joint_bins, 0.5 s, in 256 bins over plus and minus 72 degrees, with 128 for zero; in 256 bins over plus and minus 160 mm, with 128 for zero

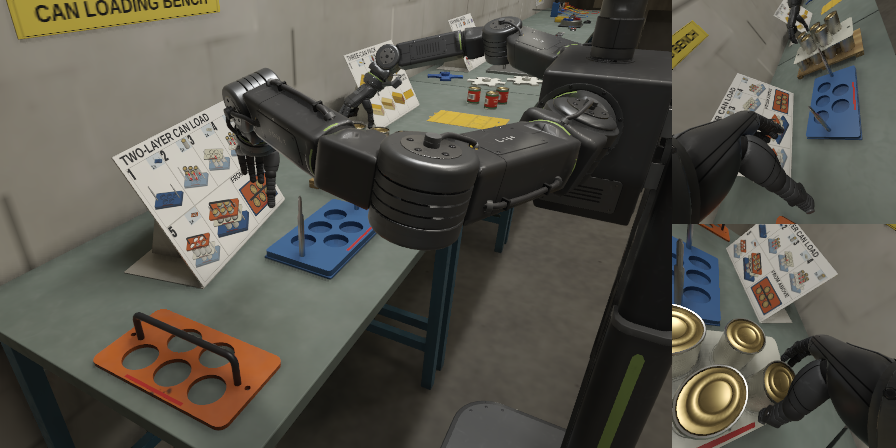R joints 101 44 -117 64 130 -46 -41, 650 -274 160, -1 0 -100, 70 71 -1, 66, tips 13 0 104, 20 78 105, 5 79 105, -8 34 56, -18 33 50. L joints 107 76 -101 101 111 -61 -26, 502 325 242, 0 0 -100, -67 74 0, 81, tips 13 10 103, 18 -89 104, 3 -90 105, -11 -90 102, -24 -88 86. Torso joints 755. Base. Camera 28 911 587, 44 -76 -49, -87 -50 -1

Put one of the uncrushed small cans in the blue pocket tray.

128 128 128 128 128 128 128 110 129 141 127 128 120 128 128 120 127 128 128 127 128 128 127 128 128 128 128 128 128 128 255 128 128 128 128 128 128 128 128 128 128 128 128 128 128 128 128 128 128 128
